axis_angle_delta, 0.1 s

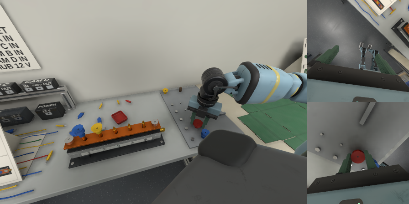R 325 -421 34, 0 0 -100, -94 -34 0, 37. L 399 290 291, 0 0 -100, 0 -100 0, 110. Base. Head -40 40. Camera 191 -55 438, 59 -49 -64, -64 -77 0

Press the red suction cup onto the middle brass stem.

right position: 0.0 0.0 1.4; rotation: 0.51 0.85 0.10 0.2; gripper: 2.9
left position: 0.0 0.0 0.0
base: 0.0 0.0 0.0
